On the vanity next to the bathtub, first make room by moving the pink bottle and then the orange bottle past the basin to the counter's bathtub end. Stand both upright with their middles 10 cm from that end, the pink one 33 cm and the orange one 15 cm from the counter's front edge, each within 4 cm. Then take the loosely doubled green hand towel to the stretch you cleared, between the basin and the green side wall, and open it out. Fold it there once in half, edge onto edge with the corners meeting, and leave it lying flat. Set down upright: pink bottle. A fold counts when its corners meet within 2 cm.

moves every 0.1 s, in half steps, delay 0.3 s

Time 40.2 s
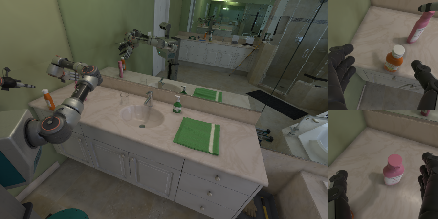C535 R311635536483556581598500521126t500425645i523574647m500574647r477574647e398593459 L256636491514556582599500483101t500561645i523441646m500441646r477441646e196597378

hold
hold
hold
hold
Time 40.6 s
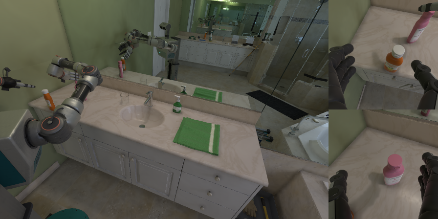C535 R311635536483556581598500521126t500425645i523574647m500574647r477574647e398593459 L256636491514556582599500483101t500561645i523441646m500441646r477441646e196597378

hold
hold
hold
hold
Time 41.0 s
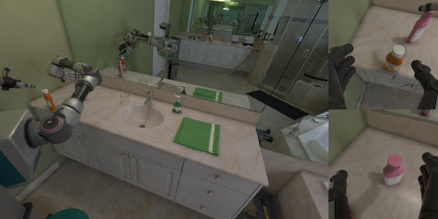C535 R311635536483556581598500521126t500425645i523574647m500574647r477574647e398593459 L256636491514556582599500483101t500561645i523441646m500441646r477441646e196597378

hold
hold
hold
hold
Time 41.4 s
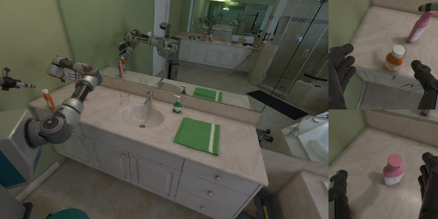C535 R311635536483556581598500521126t500425645i523574647m500574647r477574647e398593459 L256636491514556582599500483101t500561645i523441646m500441646r477441646e196597378

hold
hold
hold
hold
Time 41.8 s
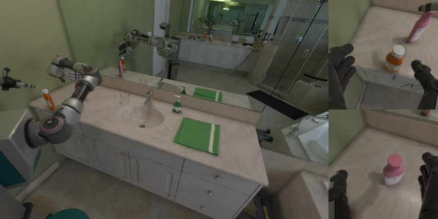C535 R311635536483556581598500521126t500425645i523574647m500574647r477574647e398593459 L256636491514556582599500483101t500561645i523441646m500441646r477441646e196597378

hold
hold
hold
hold
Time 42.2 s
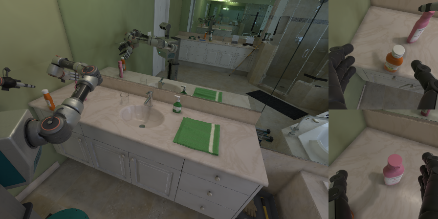C535 R311635536483556581598500521126t500425645i523574647m500574647r477574647e398593459 L256636491514556582599500483101t500561645i523441646m500441646r477441646e196597378

hold
hold
hold
hold
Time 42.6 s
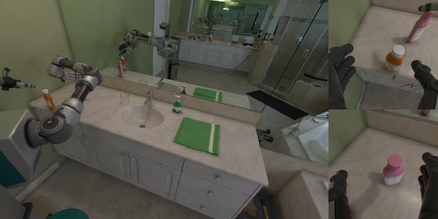C535 R311635536483556581598500521126t500425645i523574647m500574647r477574647e398593459 L256636491514556582599500483101t500561645i523441646m500441646r477441646e196597378

hold
hold
hold
hold
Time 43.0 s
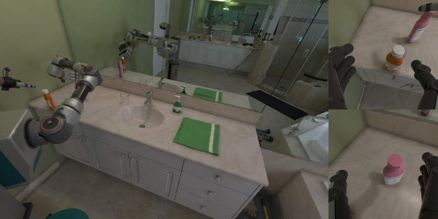C535 R311635536483556581598500521126t500425645i523574647m500574647r477574647e398593459 L256636491514556582599500483101t500561645i523441646m500441646r477441646e196597378

hold
hold
hold
hold
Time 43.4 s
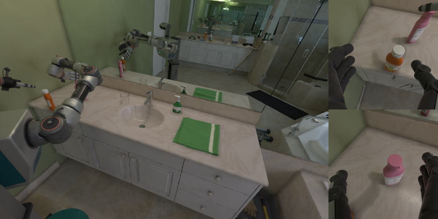C535 R311635536483556581598500521126t500425645i523574647m500574647r477574647e398593459 L256636491514556582599500483101t500561645i523441646m500441646r477441646e196597378

hold
hold
hold
hold
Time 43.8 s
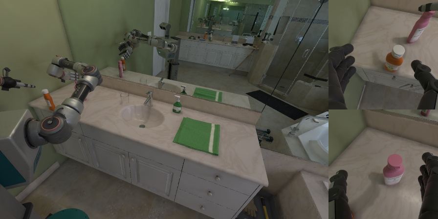C535 R311635536483556581598500521126t500425645i523574647m500574647r477574647e398593459 L256636491514556582599500483101t500561645i523441646m500441646r477441646e196597378

hold
hold
hold
hold
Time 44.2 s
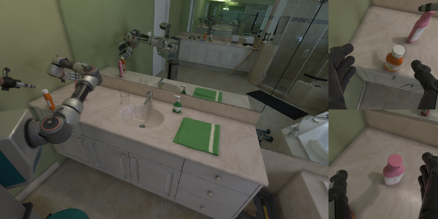C535 R311635536483556581598500521126t500425645i523574647m500574647r477574647e398593459 L256636491514556582599500483101t500561645i523441646m500441646r477441646e196597378

hold
hold
hold
hold
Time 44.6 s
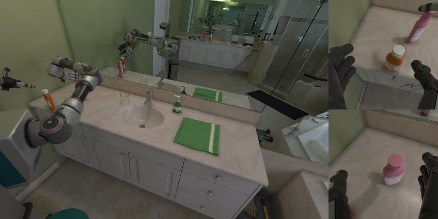C535 R311635536483556581598500521126t500425645i523574647m500574647r477574647e398593459 L256636491514556582599500483101t500561645i523441646m500441646r477441646e196597378

hold
hold
hold
hold
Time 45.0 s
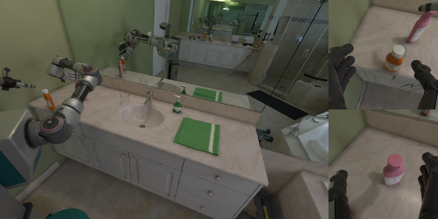C535 R311635536483556581598500521126t500425645i523574647m500574647r477574647e398593459 L256636491514556582599500483101t500561645i523441646m500441646r477441646e196597378

hold
hold
hold
hold
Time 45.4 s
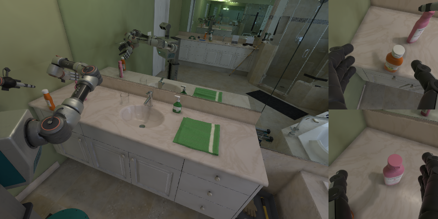C535 R311635536483556581598500521126t500425645i523574647m500574647r477574647e398593459 L256636491514556582599500483101t500561645i523441646m500441646r477441646e196597378

hold
hold
hold
hold
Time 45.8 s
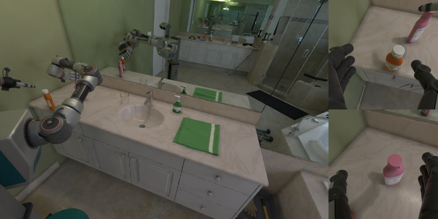C535 R311635536483556581598500521126t500425645i523574647m500574647r477574647e398593459 L256636491514556582599500483101t500561645i523441646m500441646r477441646e196597378

hold
hold
hold
hold
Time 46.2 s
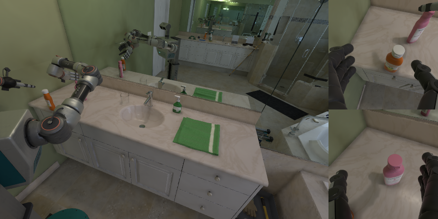C535 R311635536483556581598500521126t500425645i523574647m500574647r477574647e398593459 L256636491514556582599500483101t500561645i523441646m500441646r477441646e196597378

hold
hold
hold
hold
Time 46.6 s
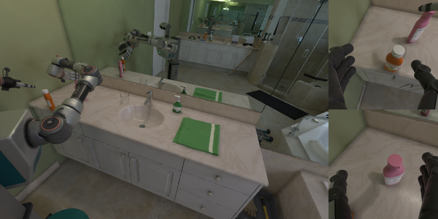C535 R311635536483556581598500521126t500425645i523574647m500574647r477574647e398593459 L256636491514556582599500483101t500561645i523441646m500441646r477441646e196597378

hold
hold
hold
hold
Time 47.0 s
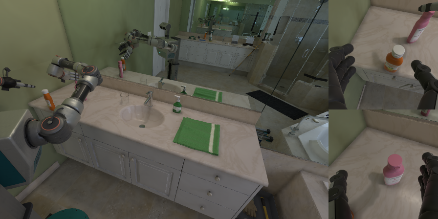C535 R311635536483556581598500521126t500425645i523574647m500574647r477574647e398593459 L256636491514556582599500483101t500561645i523441646m500441646r477441646e196597378

hold
hold
hold
hold
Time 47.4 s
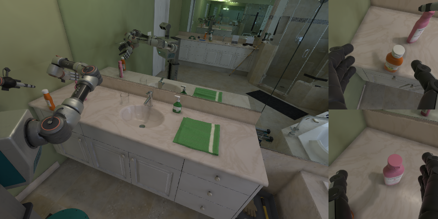C535 R311635536483556581598500521126t500425645i523574647m500574647r477574647e398593459 L256636491514556582599500483101t500561645i523441646m500441646r477441646e196597378

hold
hold
hold
hold
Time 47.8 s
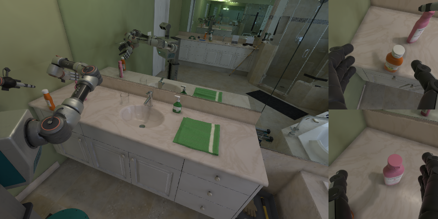C535 R311635536483556581598500521126t500425645i523574647m500574647r477574647e398593459 L256636491514556582599500483101t500561645i523441646m500441646r477441646e196597378

hold
hold
hold
hold
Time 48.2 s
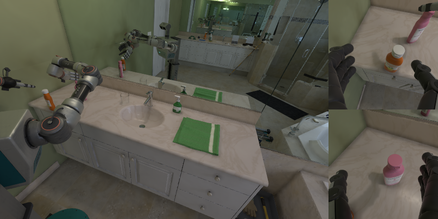C535 R311635536483556581598500521126t500425645i523574647m500574647r477574647e398593459 L256636491514556582599500483101t500561645i523441646m500441646r477441646e196597378

hold
hold
hold
hold
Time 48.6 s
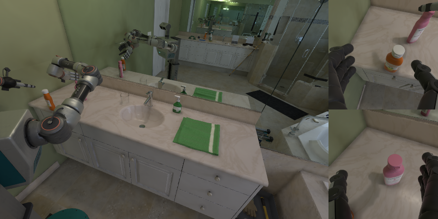C535 R311635536483556581598500521126t500425645i523574647m500574647r477574647e398593459 L256636491514556582599500483101t500561645i523441646m500441646r477441646e196597378

hold
hold
hold
hold
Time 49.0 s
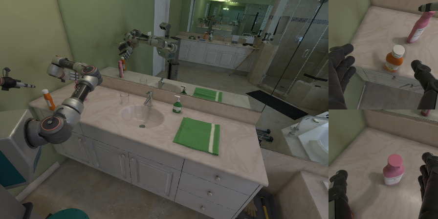C535 R311635536483556581598500521126t500425645i523574647m500574647r477574647e398593459 L256636491514556582599500483101t500561645i523441646m500441646r477441646e196597378

hold
hold
hold
hold
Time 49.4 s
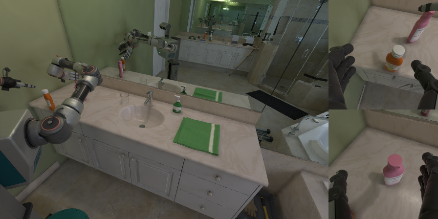C535 R311635536483556581598500521126t500425645i523574647m500574647r477574647e398593459 L256636491514556582599500483101t500561645i523441646m500441646r477441646e196597378

hold
hold
hold
hold
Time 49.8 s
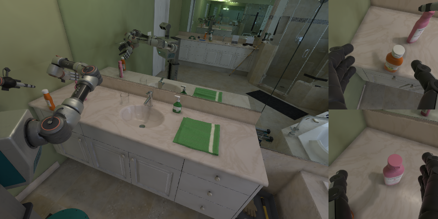C535 R311635536483556581598500521126t500425645i523574647m500574647r477574647e398593459 L256636491514556582599500483101t500561645i523441646m500441646r477441646e196597378

hold
hold
hold
hold
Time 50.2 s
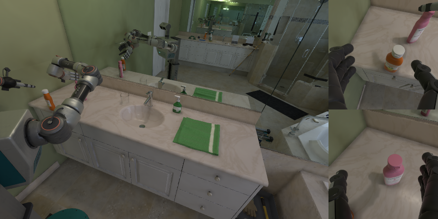C535 R311635536483556581598500521126t500425645i523574647m500574647r477574647e398593459 L256636491514556582599500483101t500561645i523441646m500441646r477441646e196597378

hold
hold
hold
hold
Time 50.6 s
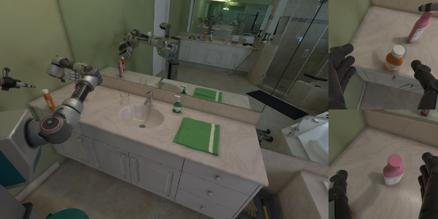C535 R311635536483556581598500521126t500425645i523574647m500574647r477574647e398593459 L256636491514556582599500483101t500561645i523441646m500441646r477441646e196597378

hold
hold
hold
hold
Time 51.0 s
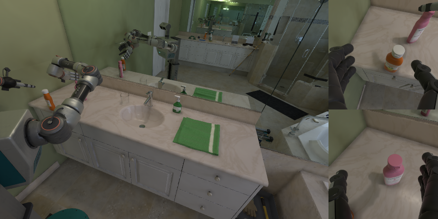C535 R311635536483556581598500521126t500425645i523574647m500574647r477574647e398593459 L256636491514556582599500483101t500561645i523441646m500441646r477441646e196597378

hold
hold
hold
hold
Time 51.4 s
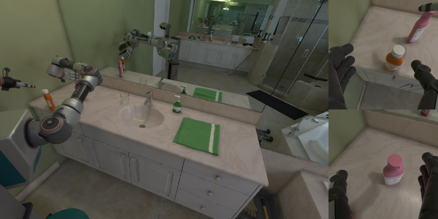C535 R311635536483556581598500521126t500425645i523574647m500574647r477574647e398593459 L256636491514556582599500483101t500561645i523441646m500441646r477441646e196597378

hold
hold
hold
hold
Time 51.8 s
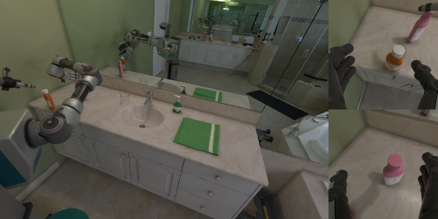C535 R311635536483556581598500521126t500425645i523574647m500574647r477574647e398593459 L256636491514556582599500483101t500561645i523441646m500441646r477441646e196597378

hold
hold
hold
hold
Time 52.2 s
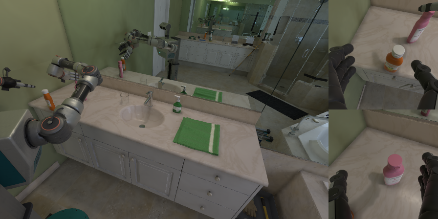C535 R311635536483556581598500521126t500425645i523574647m500574647r477574647e398593459 L256636491514556582599500483101t500561645i523441646m500441646r477441646e196597378

hold
hold
hold
hold
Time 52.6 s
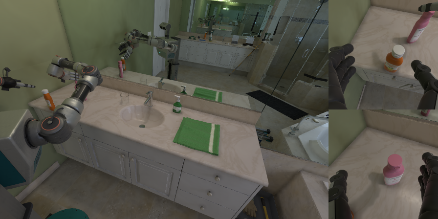C535 R311635536483556581598500521126t500425645i523574647m500574647r477574647e398593459 L256636491514556582599500483101t500561645i523441646m500441646r477441646e196597378

hold
hold
hold
hold
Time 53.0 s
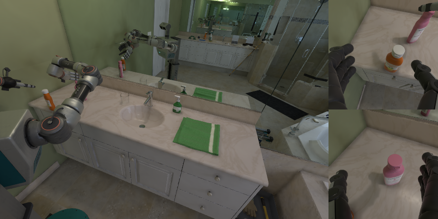C535 R311635536483556581598500521126t500425645i523574647m500574647r477574647e398593459 L256636491514556582599500483101t500561645i523441646m500441646r477441646e196597378

hold
hold
hold
hold
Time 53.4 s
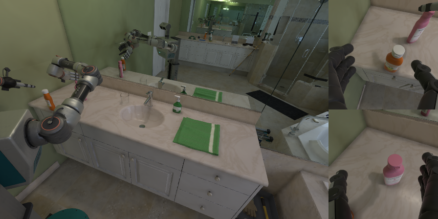C535 R311635536483556581598500521126t500425645i523574647m500574647r477574647e398593459 L256636491514556582599500483101t500561645i523441646m500441646r477441646e196597378

hold
hold
hold
hold
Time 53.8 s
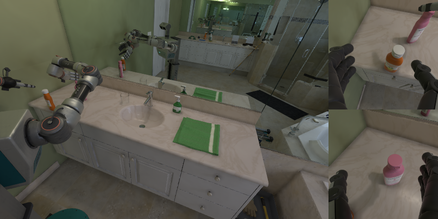C535 R311635536483556581598500521126t500425645i523574647m500574647r477574647e398593459 L256636491514556582599500483101t500561645i523441646m500441646r477441646e196597378

hold
hold
hold
hold
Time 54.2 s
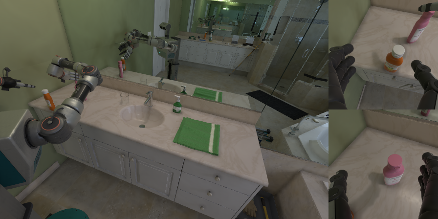C535 R311635536483556581598500521126t500425645i523574647m500574647r477574647e398593459 L256636491514556582599500483101t500561645i523441646m500441646r477441646e196597378

hold
hold
hold
hold
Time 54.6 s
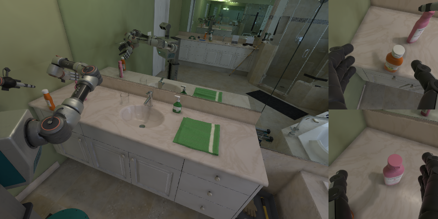C535 R311635536483556581598500521126t500425645i523574647m500574647r477574647e398593459 L256636491514556582599500483101t500561645i523441646m500441646r477441646e196597378

hold
hold
hold
hold
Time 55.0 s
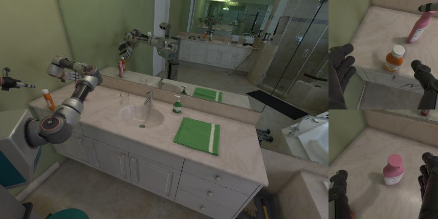C535 R311635536483556581598500521126t500425645i523574647m500574647r477574647e398593459 L256636491514556582599500483101t500561645i523441646m500441646r477441646e196597378

hold
hold
hold
hold
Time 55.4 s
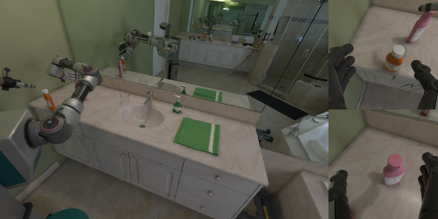C535 R311635536483556581598500521126t500425645i523574647m500574647r477574647e398593459 L256636491514556582599500483101t500561645i523441646m500441646r477441646e196597378

hold
hold
hold
hold
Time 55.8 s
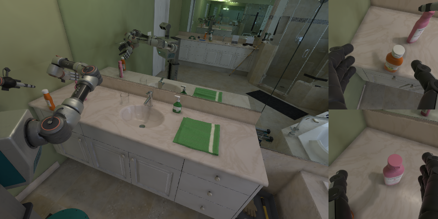C535 R311635536483556581598500521126t500425645i523574647m500574647r477574647e398593459 L256636491514556582599500483101t500561645i523441646m500441646r477441646e196597378

hold
hold
hold
hold
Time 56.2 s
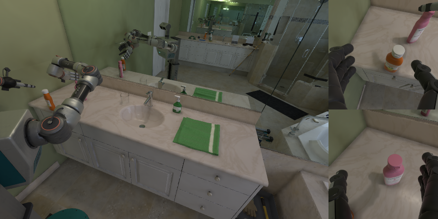C535 R311635536483556581598500521126t500425645i523574647m500574647r477574647e398593459 L256636491514556582599500483101t500561645i523441646m500441646r477441646e196597378

hold
hold
hold
hold
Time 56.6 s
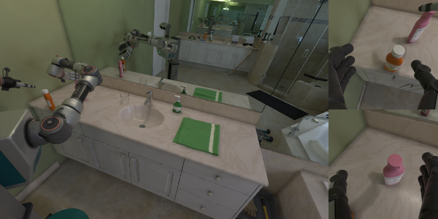C535 R311635536483556581598500521126t500425645i523574647m500574647r477574647e398593459 L256636491514556582599500483101t500561645i523441646m500441646r477441646e196597378

hold
hold
hold
hold
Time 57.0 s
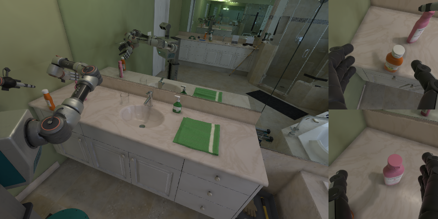C535 R311635536483556581598500521126t500425645i523574647m500574647r477574647e398593459 L256636491514556582599500483101t500561645i523441646m500441646r477441646e196597378

hold
hold
hold
hold
